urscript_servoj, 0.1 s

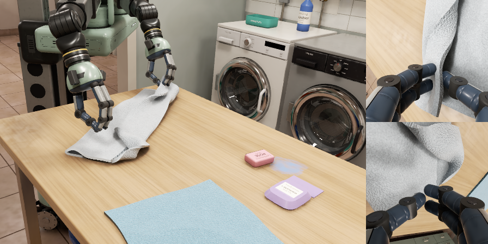R joints 78 88 175 20 -64 -69, 268 -836 75, 39 -34 -86, 87 -16 46, 0, tips 0 -10 145, 12 4 146, -12 4 146. L joints -64 85 138 -7 -48 53, 381 -452 64, 35 -50 -79, -88 11 -46, 4, tips 0 24 144, 12 4 145, -12 2 145. Torso joints 627. Camera 508 -1603 452, -5 91 -42, 100 8 5
servoj([1.3621, 1.5344, 0.175, 0.3534, -1.1099, -1.2057]) # right
rq_move(255) # right
set_thumb([0.000, -0.010, 0.145]) # right
set_index([0.012, 0.004, 0.146]) # right
set_middle([-0.012, 0.004, 0.146]) # right
servoj([-1.1134, 1.4825, 0.138, -0.1288, -0.8369, 0.9316]) # left
rq_move(247) # left
set_thumb([0.000, 0.024, 0.144]) # left
set_index([0.012, 0.004, 0.145]) # left
set_middle([-0.012, 0.002, 0.145]) # left
set_torso([0.627])

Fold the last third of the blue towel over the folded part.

servoj([1.3612, 1.5344, 0.175, 0.3519, -1.1103, -1.2043]) # right
set_thumb([0.000, -0.007, 0.144]) # right
set_index([0.012, 0.002, 0.145]) # right
set_middle([-0.012, 0.002, 0.145]) # right
servoj([-1.1130, 1.4827, 0.138, -0.1298, -0.8373, 0.9326]) # left
rq_move(255) # left
set_thumb([0.000, 0.020, 0.143]) # left
set_index([0.012, 0.007, 0.143]) # left
set_middle([-0.012, 0.007, 0.143]) # left
